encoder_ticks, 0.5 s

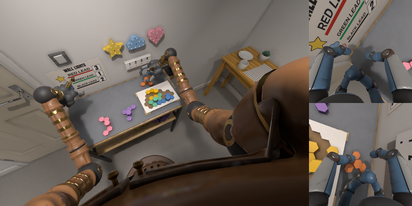R joints 31 28 -29 78 46 -88 25, 782 -230 107, 24 53 -81, 91 -41 0, 49, tips 0 -35 179, 52 0 179, 0 34 179, 26 0 113. L joints 2 12 8 113 6 -92 78, 727 302 193, 54 -4 -84, -8 -100 0, 50, tips 0 35 179, 52 0 179, 0 -35 179, 26 0 113. Torso joints 468. Base. Camera 99 -25 915, 46 -18 -87, -36 -93 0
2406,2370,1719,2934,2575,1050,2329,49,0,-35,179,52,0,179,0,34,179,26,0,113,2068,2181,2136,3329,2118,1002,2934,50,0,35,179,52,0,179,0,-35,179,26,0,113,468,0,0,2048

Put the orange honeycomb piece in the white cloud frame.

2379,2439,1714,2790,2628,1054,2199,50,0,-35,179,53,0,179,1,35,179,26,0,114,2068,2180,2136,3330,2119,1001,2934,51,0,35,179,52,0,179,0,-35,179,26,0,113,468,0,0,2048
